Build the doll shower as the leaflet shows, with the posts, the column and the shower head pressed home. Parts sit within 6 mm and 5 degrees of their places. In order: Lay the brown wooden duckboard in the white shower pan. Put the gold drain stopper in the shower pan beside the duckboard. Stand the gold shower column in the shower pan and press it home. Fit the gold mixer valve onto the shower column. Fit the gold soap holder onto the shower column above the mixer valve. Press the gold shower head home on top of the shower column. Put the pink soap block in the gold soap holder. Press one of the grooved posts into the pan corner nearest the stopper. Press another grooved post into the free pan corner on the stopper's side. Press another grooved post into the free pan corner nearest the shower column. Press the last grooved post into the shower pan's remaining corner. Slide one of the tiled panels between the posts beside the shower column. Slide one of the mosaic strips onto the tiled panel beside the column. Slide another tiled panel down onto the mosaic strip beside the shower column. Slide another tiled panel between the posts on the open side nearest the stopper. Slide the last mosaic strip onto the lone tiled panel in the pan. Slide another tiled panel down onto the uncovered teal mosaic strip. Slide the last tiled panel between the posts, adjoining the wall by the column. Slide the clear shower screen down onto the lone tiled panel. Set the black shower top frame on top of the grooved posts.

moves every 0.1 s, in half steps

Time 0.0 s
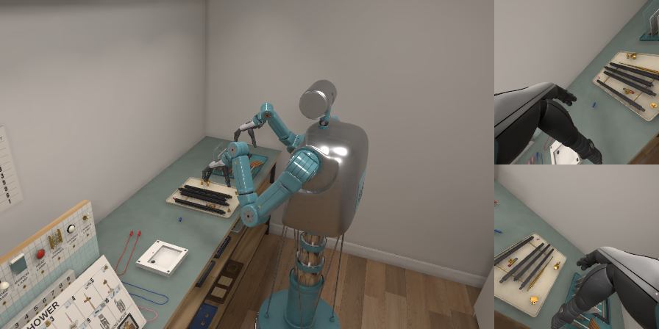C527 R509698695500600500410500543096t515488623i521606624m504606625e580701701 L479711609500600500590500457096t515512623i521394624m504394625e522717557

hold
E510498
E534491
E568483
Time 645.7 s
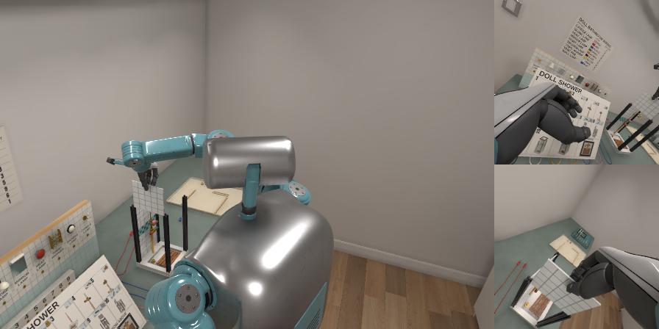C527 R419677535493600507530495595000t515540625i522554625m504554625e486628523 L417713395521526594598500478031t515477625i521430625m504430625e502704334

R502494500
R500496500
hold
R500498500
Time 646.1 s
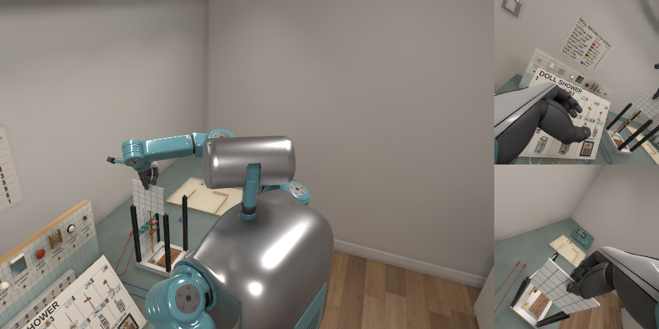C527 R420676535493600507530495595000t515540625i522554625m504554625e487627523 L417713395521526594598500478031t515477625i521430625m504430625e502704334

hold
hold
hold
R500500502499500498500
R497502503
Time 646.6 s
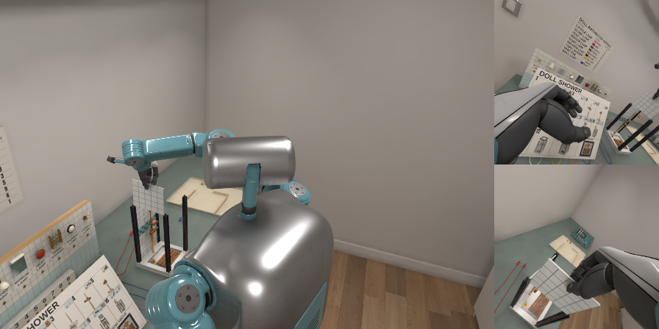C527 R420676535493600507530496595000t515540625i522554625m504554625e486627523 L417713395521526594598500478031t515477625i521430625m504430625e502704334

R495504505499500498500
R494504507497500495500
R496502507
R497500505499500498500
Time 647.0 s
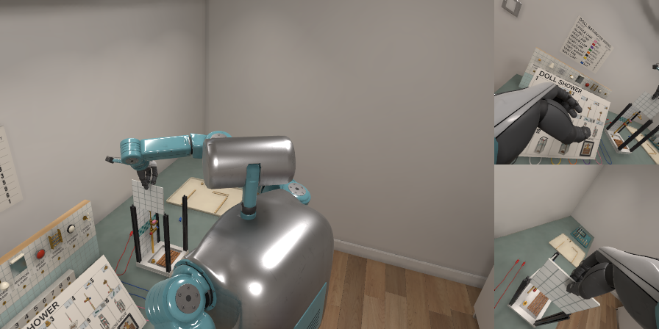C527 R419677537497600505530497595000t515540625i522554625m504554625e485628521 L417713395521526594598500478031t515477625i521430625m504430625e502704334

R499500504
hold
R500500500
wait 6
R500502500
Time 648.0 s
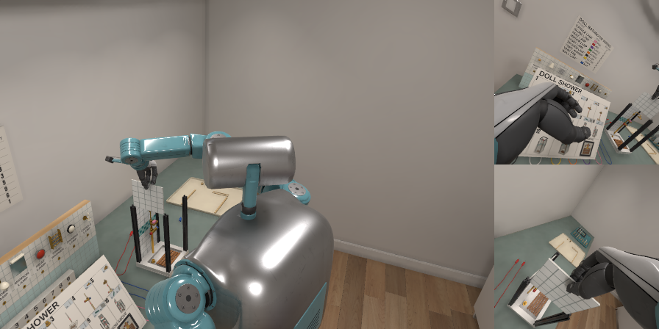C527 R418677537497600504530497595000t515540625i522554625m504554625e485629521 L417713395521526594598500478031t515477625i521430625m504430625e502704334

R500504502
R500506502
R500504500
hold
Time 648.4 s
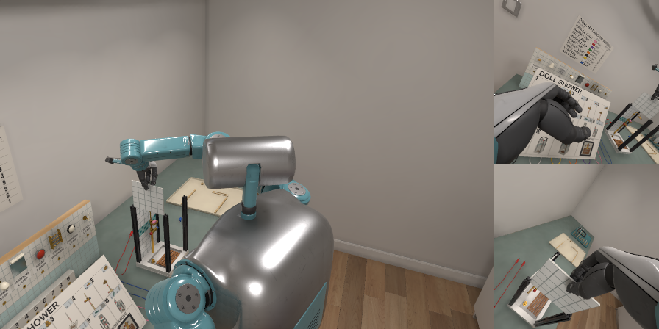C527 R418678537497600504530497595000t515540625i522554625m504554625e485629521 L417713395521526594598500478031t515477625i521430625m504430625e502704334

hold
hold
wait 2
R500504500
R500506500
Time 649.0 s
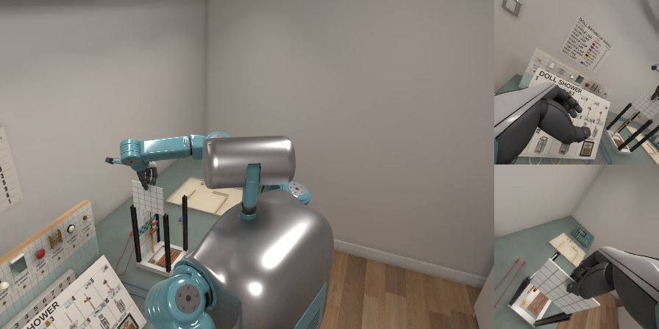C527 R418678537497600504530497595000t515540625i522554625m504554625e485629521 L417713395521526594598500478031t515477625i521430625m504430625e502704334

R500510500
R502514500
R500520500500500498500
R500524500
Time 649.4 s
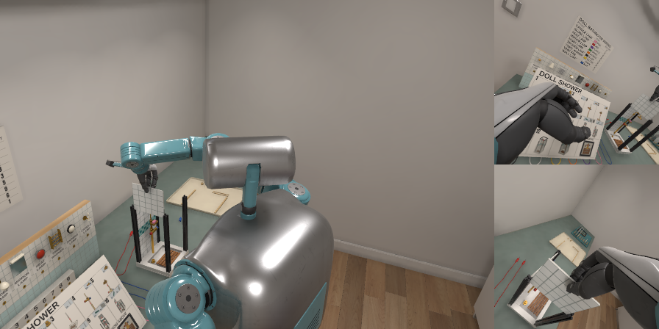C527 R419681537498600505530496595000t515540625i522554625m504554625e484631521 L417713395521526594598500478031t515477625i521430625m504430625e502704334

R498526500
R500528500
R500528500e496508499
R500528500500500498500
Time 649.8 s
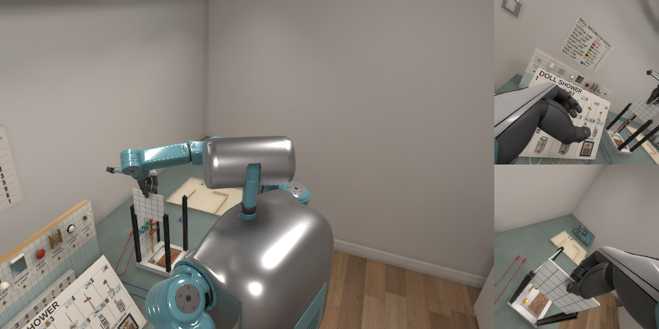C527 R418687537498600505530496595000t515540625i522554625m504554625e484634522 L417713395521526594598500478031t515477625i521430625m504430625e502704334

R498530500
R498534500
R500536500
R500536500
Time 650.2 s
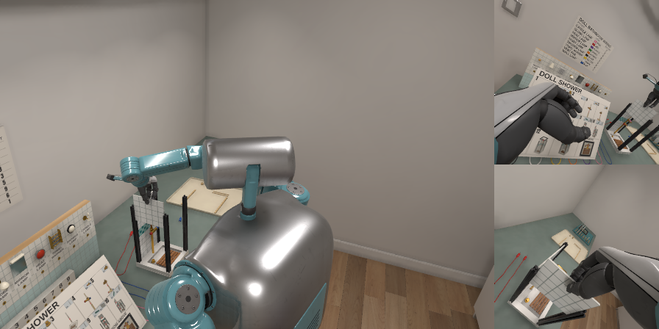C527 R418693537499600505530496595000t515540625i522554625m504554625e483637521 L417713395521526594598500478031t515477625i521430625m504430625e502704334

R500536500
R500536500
R500536500
R500536500
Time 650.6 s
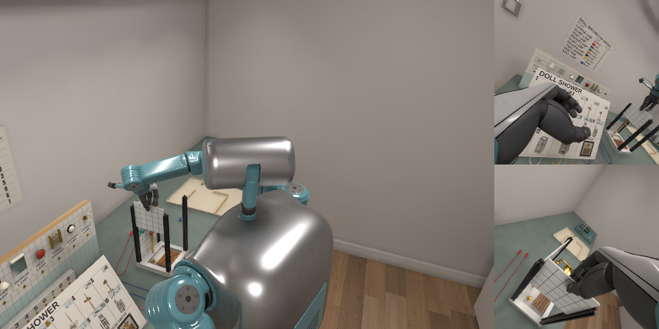C527 R418702537499600505530496595000t515540625i522554625m504554625e482642521 L417713395521526594598500478031t515477625i521430625m504430625e502704334

R498534500
R498536500
R500536500e497514495
R500536500
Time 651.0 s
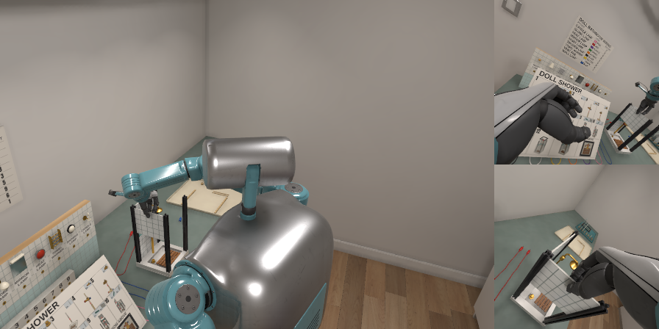C527 R418709537499600505530496595000t515540625i522554625m504554625e481646520 L417713395521526594598500478031t515477625i521430625m504430625e502704334

R500534500
R502536499
R500536500
R500536500
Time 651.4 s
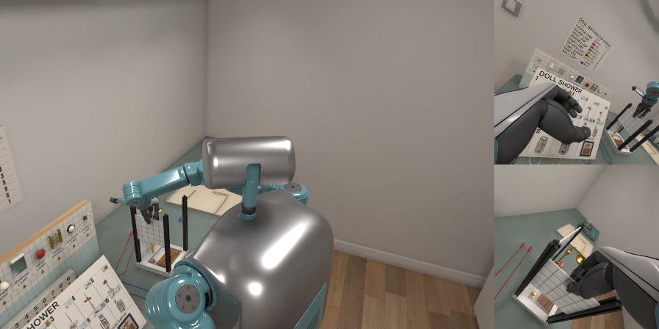C527 R418718537499600505530496595000t515540625i522554625m504554625e481650520 L417713395521526594598500478031t515477625i521430625m504430625e502704334

R500536500
R500534498
R500528500
R500520500
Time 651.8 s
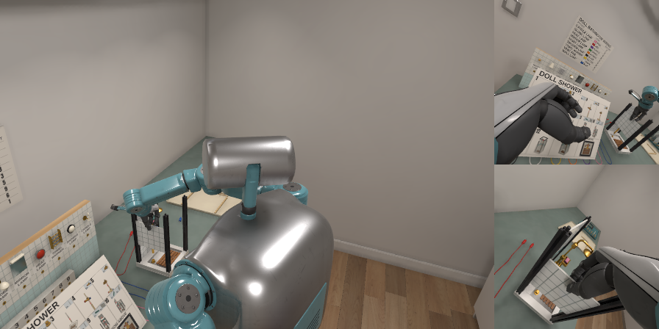C527 R418725537499600505530496595000t515540625i522554625m504554625e480655518 L417713395521526594598500478031t515477625i521430625m504430625e502704334

hold
R500502500
hold
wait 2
R500506500
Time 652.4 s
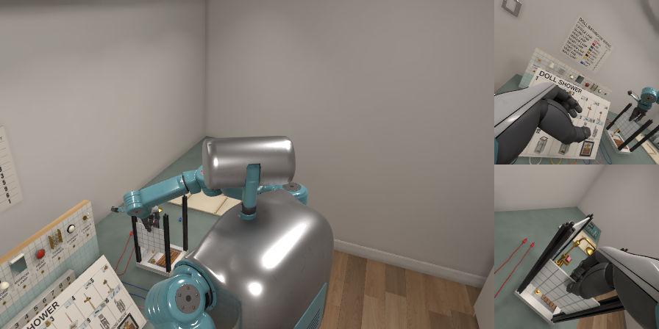C527 R418726537499600505530496595000t515540625i522554625m504554625e480656518 L417713395521526594598500478031t515477625i521430625m504430625e502704334

R500512500
R500522500
R500528500
R500530500
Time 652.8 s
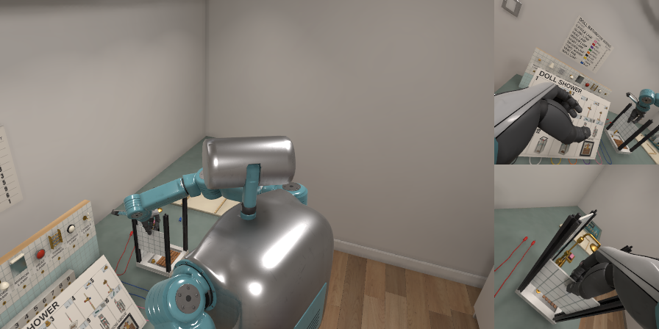C527 R418730537499600505530496595000t515540625i522554625m504554625e480659516 L417713395521526594598500478031t515477625i521430625m504430625e502704334

R500530500
R502530500
R500530498e497514485
R500530500
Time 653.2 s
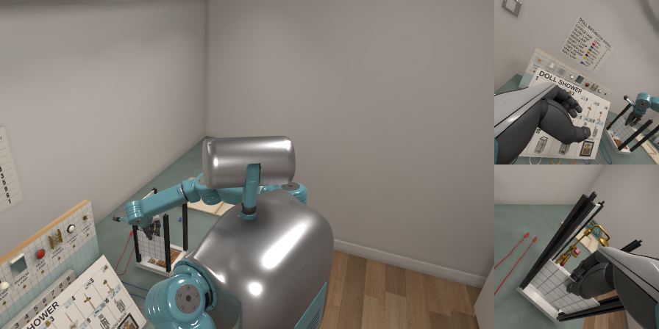C527 R418737537499600505530496595000t515540625i522554625m504554625e479663514 L417713395521526594598500478031t515477625i521430625m504430625e502703334

R500530500
R502532499
R500528500
R500524500
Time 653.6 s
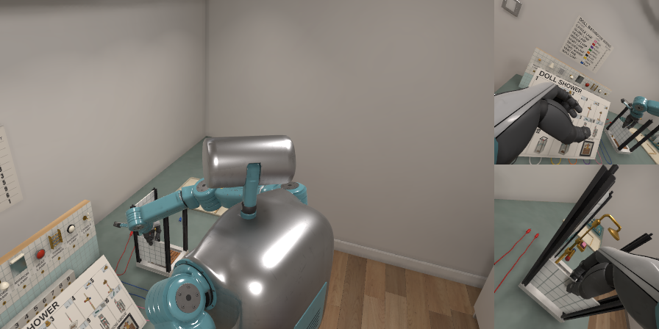C527 R418744537499600505530496595000t515540625i522554625m504554625e479667510 L417713395521526594598500478031t515477625i521430625m504430625e502703334

R500516500
R500508500
hold
hold
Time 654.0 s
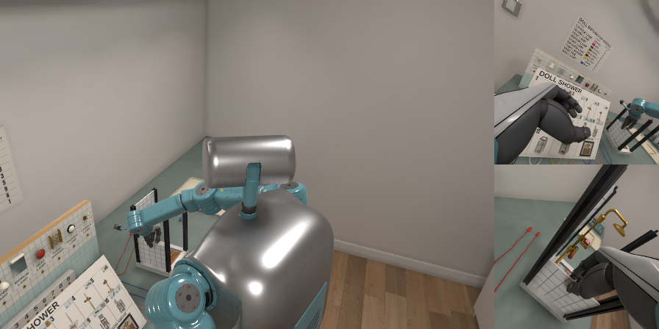C527 R418746537499600505530496595000t515540625i522554625m504554625e478669509 L417713395521526594598500478031t515477625i521430625m504430625e502703334

hold
R500502500e504510501
R500504500
R500506502
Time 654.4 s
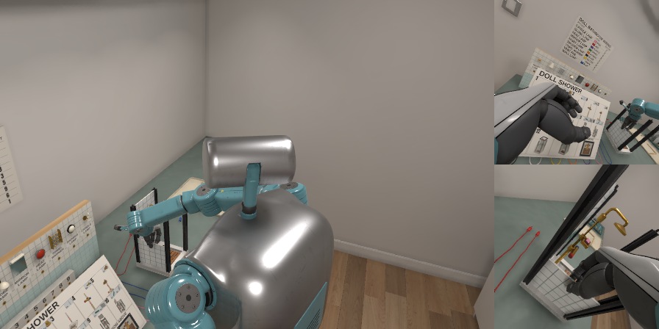C527 R418746537499600505530496595000t515540625i522554625m504554625e479671509 L417713395521526594598500478031t515477625i521430625m504430625e502703334

R500506502
R500508500
R500508500e503514495
R500508502
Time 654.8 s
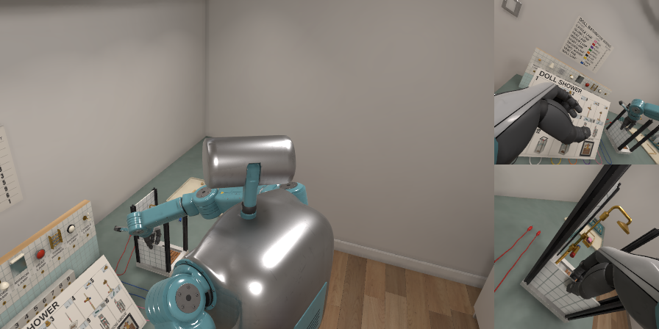C527 R418748537499600505530496595000t515540625i522554625m504554625e479672507 L417713395521526594598500478031t515477625i521430625m504430625e502703334

R500508502
R500500500
hold
hold
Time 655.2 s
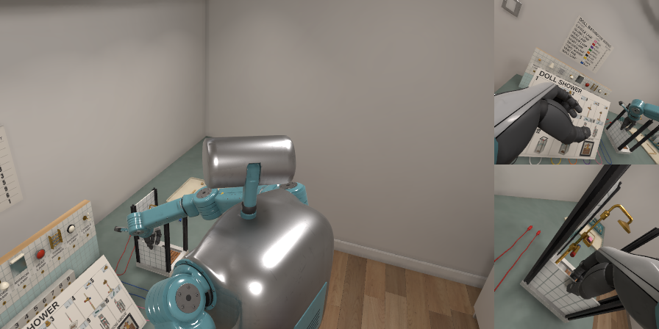C527 R418748538499600505530496595000t515540625i522554625m504554625e479673507 L417713395521526594598500478031t515477625i521430625m504430625e502703334

hold
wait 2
Rt500510496i499494498
R498500500t500504499i500497499m500498499
Rt500499500i500501500m500501500
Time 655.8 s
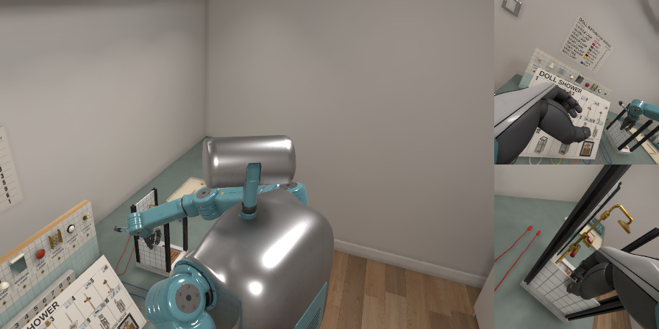C527 R418748538499600505530496595000t515539625i522554625m504554625e479673507 L417713395521526594598500478031t515477625i521430625m504430625e502703334

Rt500499500
Rt500499500i500502500m500502500
Rt500498500i500502500m500503500
Rt500495500i500505500m500505500
Rm500504500
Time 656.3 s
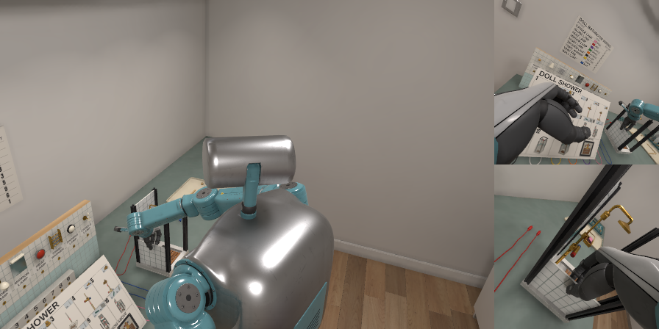C527 R418748538499600505530496595006t515536625i522557625m504558625e479673507 L417713395521526594598500478031t515477625i521430625m504430625e502703334

Rt500497500i500502500m500502500
hold
Rt500501500
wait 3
R500496500
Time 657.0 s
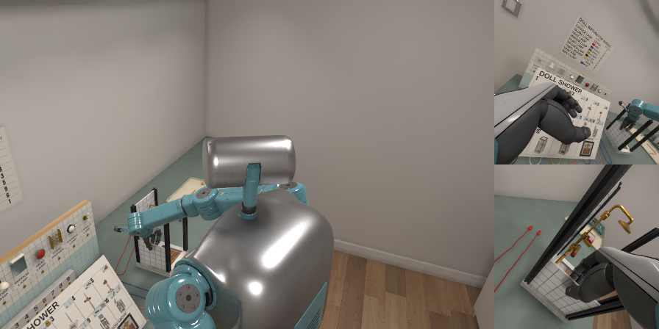C527 R418748537499600505530496595010t515534625i522559625m504560625e479673507 L417713395521526594598500478031t515477625i521430625m504430625e502703334

R500492500
R502488500
R502482500
R500476500
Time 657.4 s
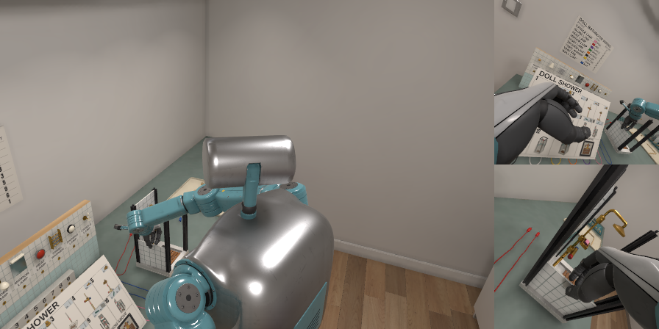C527 R418746538499600505530496595010t515534625i522559625m504560625e479671510 L417713395521526594598500478031t515477625i521430625m504430625e502703334

R500470498
R502458499
R502446499
R500440500
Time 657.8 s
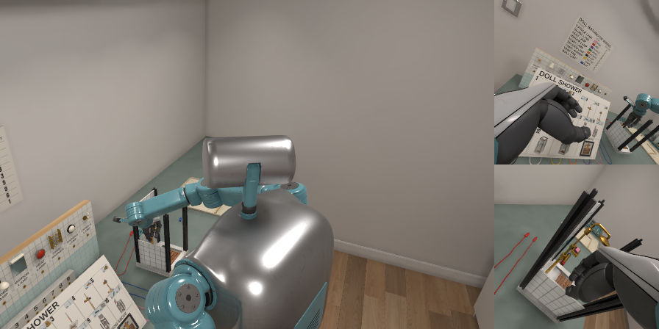C527 R419735537499600505530496595010t515534625i522559625m504560625e481666515 L417713395521526594598500478031t515477625i521430625m504430625e502703334

R498438500
R500436500
R500436500
R500436500
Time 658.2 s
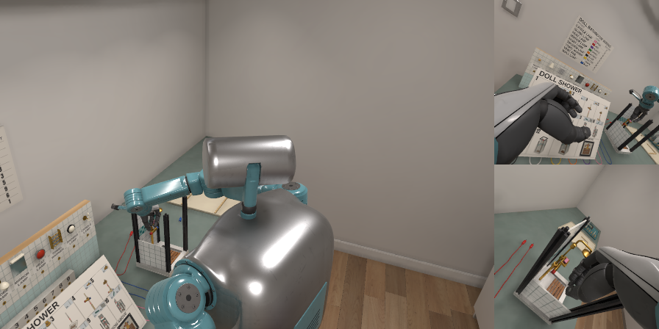C527 R418722537499600505530496595010t515534625i522559625m504560625e482659520 L417713395521526594598500478031t515477625i521430625m504430625e502703334

R500436500
R500434500
R500436498t500499500i499501500m500501500
R502438500
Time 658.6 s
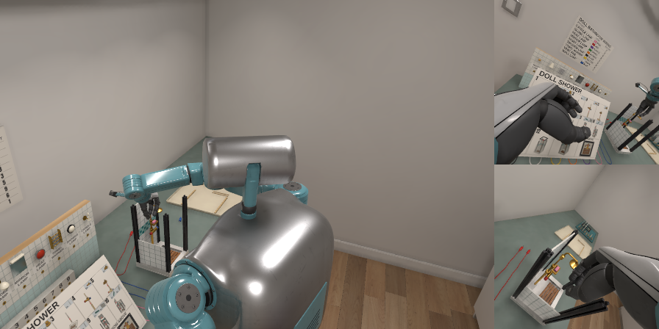C527 R419708537499600505530496595011t515534625i521560625m504560625e483652522 L417713395521526594598500478031t515477625i521430625m504430625e502703334

R501440502
R503446507e505464505
R503454507
R503466507
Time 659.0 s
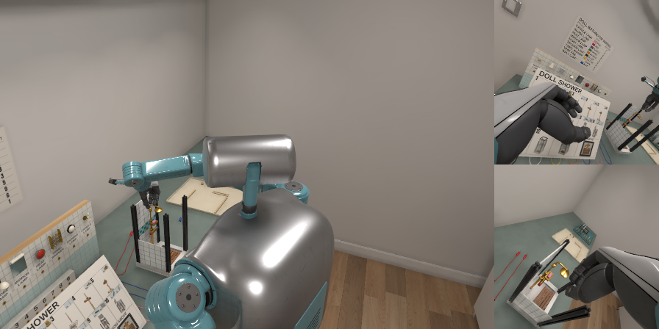C527 R419697538499600505530496595012t515533625i521560625m504561626e484645524 L417713395521526594598500478031t515477625i521430625m504430625e502703334

R503478507
R501488504
hold
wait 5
B500499500
